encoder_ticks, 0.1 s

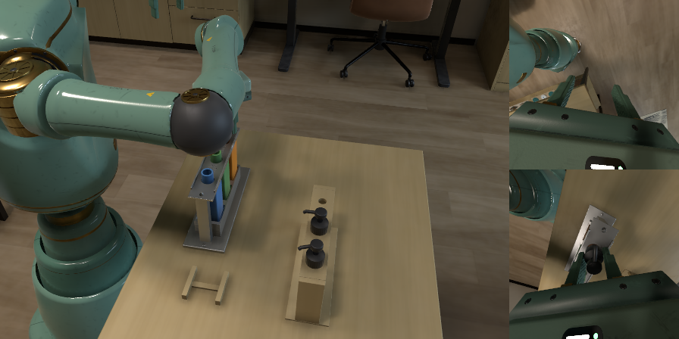R joints 105 40 -96 121 -118 105 -57, 398 -144 168, 0 0 -100, 97 23 0, 31. L joints -20 134 47 129 158 -99 33, 331 236 293, -7 11 -99, 86 51 0, 68. Torso joints 330. Base. Camera 265 -966 776, 18 73 -66, 97 -24 0
3242,2507,961,3423,705,3240,1405,31,1822,3574,2587,3511,3844,923,2418,68,330,0,0,2048

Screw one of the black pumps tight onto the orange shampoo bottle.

3208,2512,999,3424,674,3276,1717,21,1821,3574,2587,3511,3844,923,2418,68,330,0,0,2048
